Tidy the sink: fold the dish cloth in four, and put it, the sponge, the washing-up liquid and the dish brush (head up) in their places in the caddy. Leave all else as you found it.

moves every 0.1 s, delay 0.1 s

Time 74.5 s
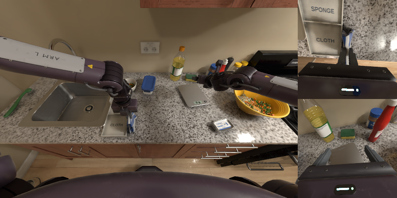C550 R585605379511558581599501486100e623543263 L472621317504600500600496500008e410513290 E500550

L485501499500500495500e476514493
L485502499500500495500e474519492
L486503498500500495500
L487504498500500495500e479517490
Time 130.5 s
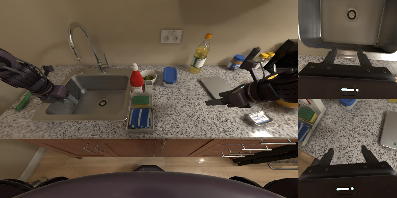C550 R571586320471582549586501550082e633558231 L397602330499597525600501499060e372541245 E500550

B501565499
B501565500
B500566500
B500565500
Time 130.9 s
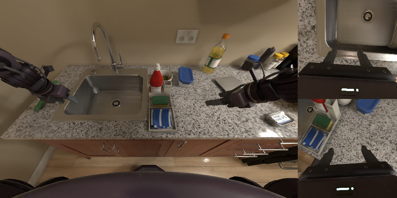C550 R571586320471582549586501550082e634558231 L397603330500597525600501499060e373541245 E500550

B500564499
B500562500
B500560500
B500556500
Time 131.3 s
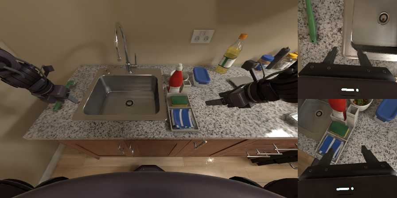C550 R571586320471582549586501550082e633558231 L397602330500597525600501499060e372541245 E500550

B500552499
B500546499
B500541500
B500534500
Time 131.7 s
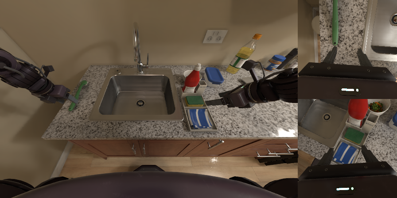C550 R571585320471582549586500550082e633558231 L397603330500597525600500499060e372541245 E500550

B500528500
B500521500
B500514500
B500507500
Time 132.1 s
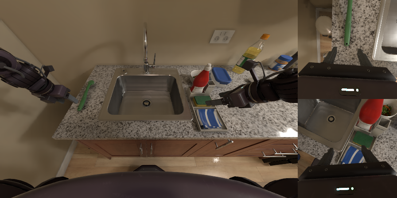C550 R571585320471582549586500550082e631558231 L397603330500597525600501499060e370541245 E500550

hold
hold
hold
hold
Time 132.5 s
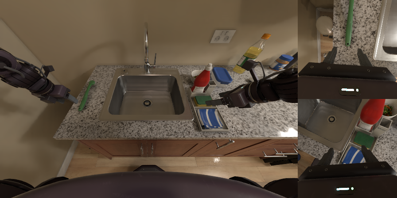C550 R571586320471582549586501550082e630558231 L397602330499597525600501499060e369541245 E500550

hold
E504498
E522493
E545485
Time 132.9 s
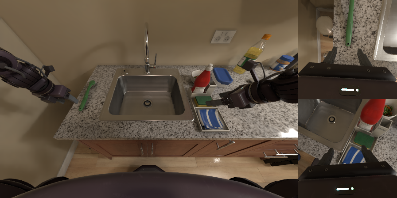C550 R572586319471582549587501549082e630558230 L398603331500597525600501498060e369541246 E501550

E560480
E553482
hold
hold
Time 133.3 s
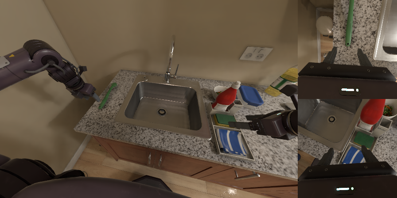C546 R590587300483582554596501529082e626559200 L422604349505597525597501476060e376542273 E513546

hold
hold
hold
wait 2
L501499502
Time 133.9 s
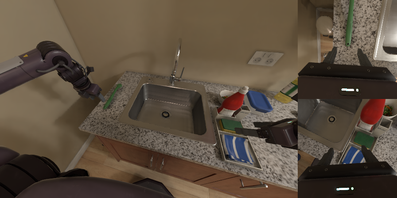C545 R592587297485582555597501526082e626559196 L426604352506597525596501473060e377542277 E515545

L502500506499500500497
L503501512497500501507e511483516
L505502518496500501504
L508503526495500501500
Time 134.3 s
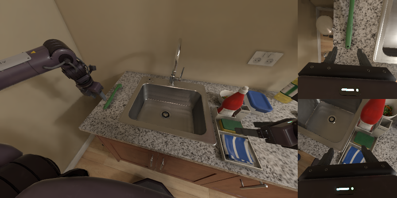C545 R592587297485582555597501526082e626559196 L427605356505598521596501473057e380538281 E515545

L509503531494499502504
L509504532493499502500
L509504532493500502490
L509503533494500502497
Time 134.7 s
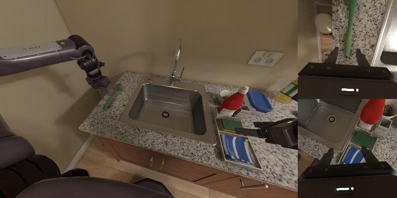C545 R592587297485582555597501526082e625559196 L431607370502599511597501474047e393527295 E515545

L509502532494500501500
L508503527495500501500
L507503520496500501500
L504501513498499501500
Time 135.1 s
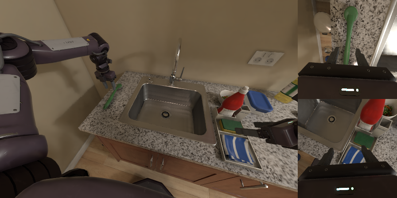C545 R592587297485582555597501526082e625559195 L435608383500600502597500474048e412525309 E515545

L502500507499499501500
L500500502
L499500500500500500503
hold
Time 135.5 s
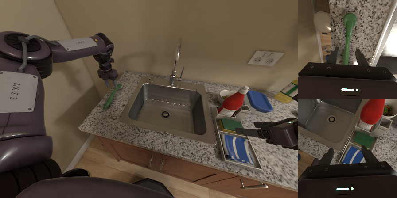C545 R592587297485582555597501526082e625560195 L436609386499600500597501475048e420527313 E515545

hold
hold
L500499498501500500495
hold
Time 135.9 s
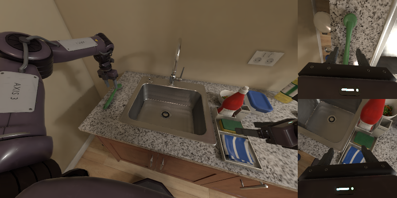C545 R592587297485582555597501526082e625560196 L436609386499600500597501475051e420527313 E515545

L499499499500500500500
L499500499500500500505
hold
hold
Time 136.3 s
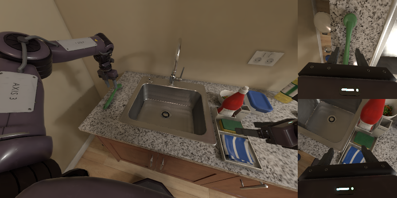C545 R592587297485582555597501526082e625560196 L436609386499600500597501475046e420527313 E515545

L500501499
L500503499
L500507499
L500511499
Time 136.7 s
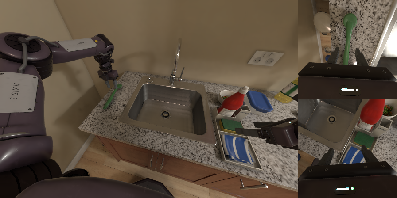C545 R592587297485582555597501526082e625560196 L436610386499600500597501475046e420527313 E515545

L500515499
L501517499
L501518499
L500518499
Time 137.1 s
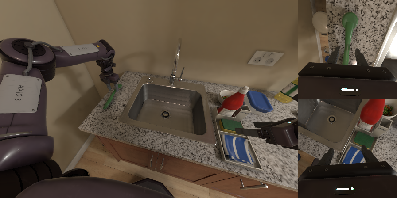C545 R592587297485582555597501526082e625560196 L437617386499600500597501475046e419530314 E515545

L500516499
L500512499e502512504
L499507499
L499504498
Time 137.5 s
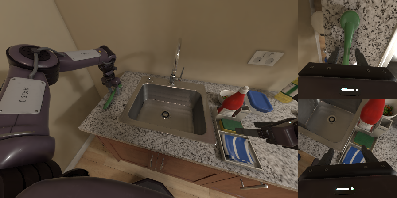C545 R592587297485582555597501526082e625559196 L437623386499600500597501475046e419534315 E515545

hold
hold
hold
L500500499500500500492
hold
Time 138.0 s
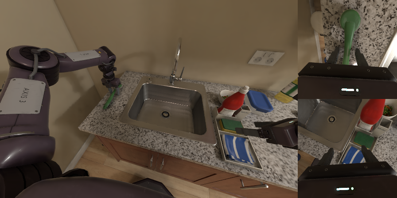C545 R592587297485582555597501526082e625559196 L437624386499600500597501475046e418535315 E515545

hold
L499499499
L499499499500500500492
hold
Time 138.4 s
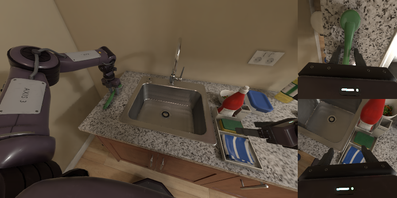C545 R592587297485582555597501526082e625559196 L437624386499600500597501475032e419535315 E515545

L500499498500500500492
hold
L499499499500500500492
hold
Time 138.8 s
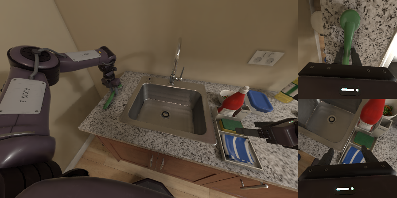C545 R592587297485582555597501526082e625559196 L437624386499600500597501475017e419535315 E515545

L500500499500500500493
hold
L500499499500500500493
hold
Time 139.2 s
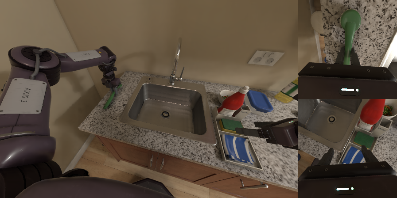C545 R592587297485582555597501526082e625559196 L437624386499600500597501475016e419535316 E515545

hold
L499500498
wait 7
L500496498501500500500
L500491498502500499500
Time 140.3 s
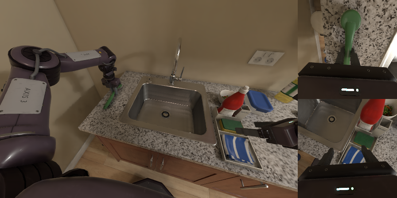C545 R592587297485582555597501526082e625559196 L437624386499600500597501475016e419535316 E515545

L501481497503500499500
L502473495504500498500
L507467492508500497500
L512465489511500497500
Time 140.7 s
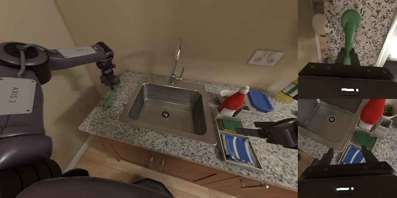C545 R592587296485582555596501526082e625559195 L437617385501600504597500475016e414531312 E515545

L517466488513500497500
L521468487514500496500
L524470486516500495500
L524471485516500495500
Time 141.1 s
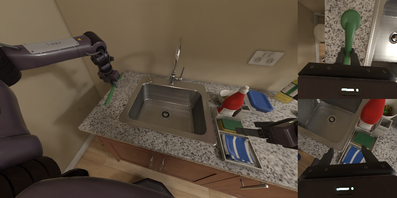C545 R592587297485582555596501526082e625559196 L445602381506597523597500475016e401527302 E515545

L525472483516500496500
L526472483516500496500
L531474482516501496500e491498490
L535477482515501496500
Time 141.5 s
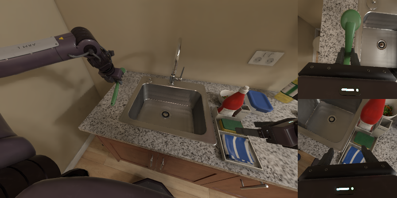C545 R592587297485582555596501526082e626559196 L456590374512588547597500475016e391529294 E515545

L539479481514500496500
L541481481514500496500
L540482480515500496500e515485507
L540484479515500496500
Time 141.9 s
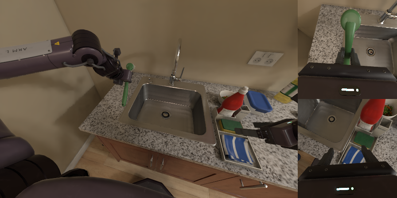C545 R592588297485582555597501526082e625560196 L472582367517574565597500475016e392527294 E515545

L540483480514500496500
L541483481514500496500
L541483481514500496500e546470515
L542482479514500496500e557461507
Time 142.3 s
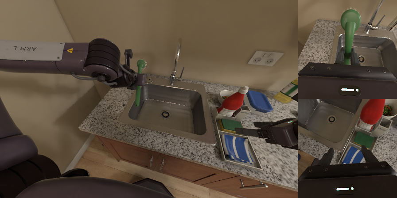C545 R592587297485582555597501526082e625559196 L490574358521557580597500475016e404517299 E515545

L542480478515501496500e570452494
L542480477515500496500e580450480
L541480477514500496500e586456466
L540481478514500497500e585467455
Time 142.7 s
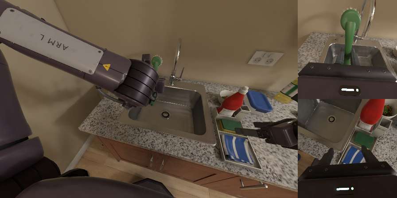C545 R592588297485582555597501526082e625559196 L509566349524537590597500474016e433497296 E515545

L534484482512500497500e572479453
L525489485509500497500e555490458
L515492490506500498500
L508495494504500499500
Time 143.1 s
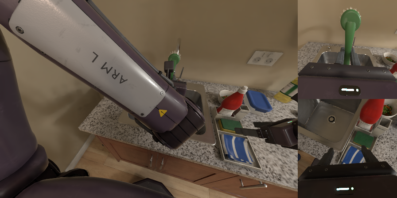C545 R591588297484582555597501526082e624559197 L524560342525519595597500474016e463487277 E515545

L503498497
hold
hold
hold
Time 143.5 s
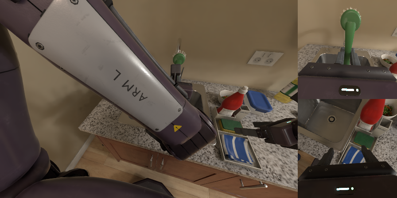C545 R591588297485582555596501526082e625559196 L527559340525515596597500474016e468487274 E515545

hold
hold
L498498500
hold
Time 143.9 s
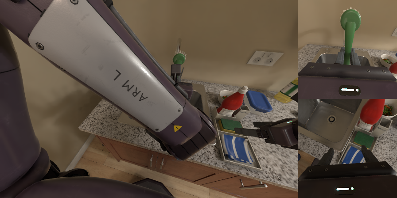C545 R591588297485582555597501526082e625559196 L527559340525515596597500474016e468487275 E515545

hold
L498499499
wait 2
B500496500
B500489500
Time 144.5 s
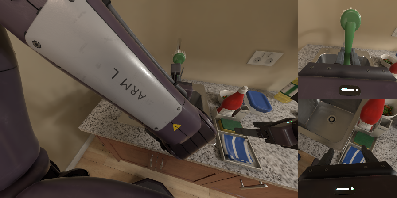C545 R591588297485582555597501526082e625559196 L527558340525515596597500474016e467487275 E515545

B500482500
B500475500
B500467501
B500461501
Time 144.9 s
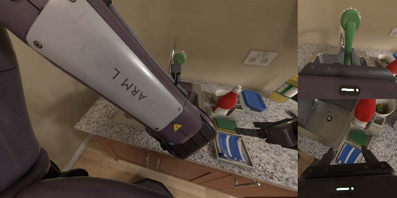C545 R592588297485582555597501526082e624559196 L527558340525515595597500474016e467487275 E515545

B500456500
B500452500
B500448501
B500445501
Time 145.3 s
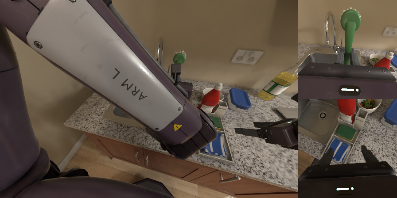C545 R592588297485582555597501526082e622559197 L527558340525515595597500474016e465487275 E515545

B500443501
B501443501
B501443501
B500444500
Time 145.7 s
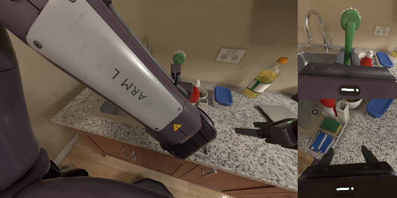C545 R591588297484582555597501526082e622559197 L527558340525515596597500474016e464487276 E515545

B500446500
B500450501
B500454501
B500459500
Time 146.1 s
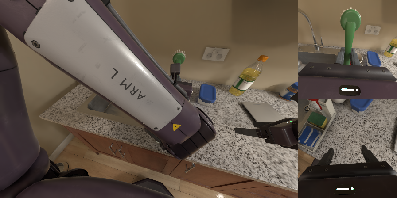C545 R591588297484582555597501526082e622559197 L526558340525515596597500474016e464487276 E515545

B500464500
B500471501
B500478501
B500485500
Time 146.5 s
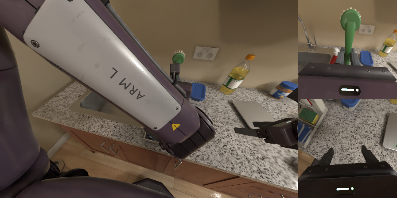C545 R591588297484582555596501526082e623559197 L526558340525515596597500474016e465487275 E515545

B500492500
hold
hold
hold
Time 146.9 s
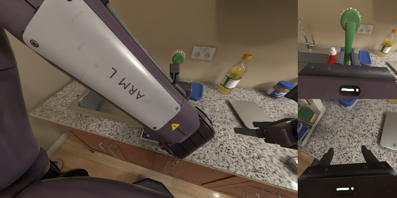C545 R591588297484582555596501526082e625559197 L526558340525515596597500474016e467487275 E515545

hold
hold
hold
hold
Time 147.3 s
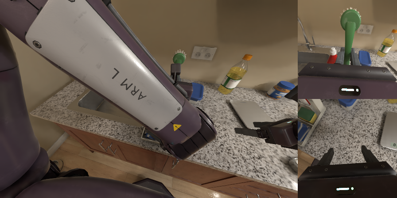C545 R591588297484582555596501526082e625559196 L527558340525515596597500474016e467487275 E515545

hold
L499499501
L501499504
L503500509
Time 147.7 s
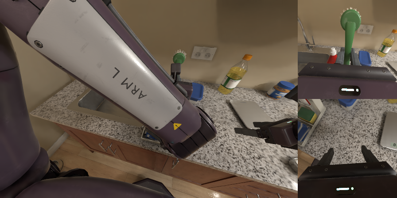C545 R591588297485582555597501526082e625559196 L527558341525515596597500474016e468487275 E515545

L505500513
L506499519
L507499523
L508499525
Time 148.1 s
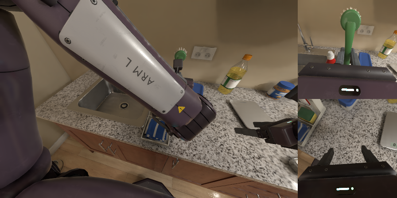C545 R591588297485582555597501526082e625559196 L530558348525515596597500475016e467489278 E515545

L509500525e498509518
L509501524e496512523
R499499499 L507502522
L504506514
